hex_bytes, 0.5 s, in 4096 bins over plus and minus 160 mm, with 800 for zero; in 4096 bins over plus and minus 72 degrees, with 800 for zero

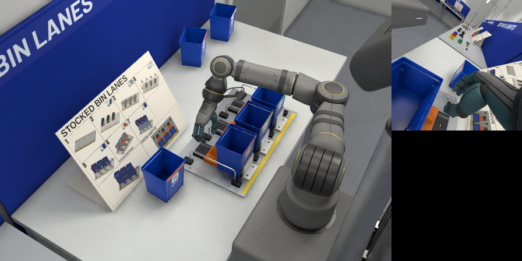R 29 1024 916, 12 99 -7, -70 3 -72, 32, tips 13 17 105, 17 61 105, 3 62 105. Base. Camera 1159, -1 74 68, 100 1 0

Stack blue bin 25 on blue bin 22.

758B8F5AE8347EFB92981800800800800800800800800800800800800
